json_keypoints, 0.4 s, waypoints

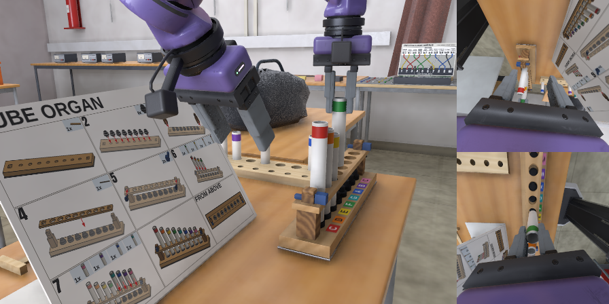R 341 -98 216, -1 0 -100, -96 -28 1, 24. L 380 180 216, -7 -57 -82, 99 -11 0, 62. Base. Camera 117 603 330, 54 -80 -27, -83 -55 -2
{"right": {"points": [342.0, -97.8, 336.0, 362.4, -91.8, 215.9, 320.1, -104.0, 216.1]}, "left": {"points": [388.1, 248.6, 314.4, 420.5, 175.7, 215.9, 339.4, 184.8, 216.3]}, "base": [0.0, 0.0, 0.000]}

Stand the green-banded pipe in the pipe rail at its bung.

{"right": {"points": [342.2, -98.4, 327.5, 351.1, -95.3, 207.5, 331.8, -100.8, 207.6]}, "left": {"points": [388.3, 248.5, 314.4, 420.7, 175.5, 215.9, 339.6, 184.7, 216.3]}}
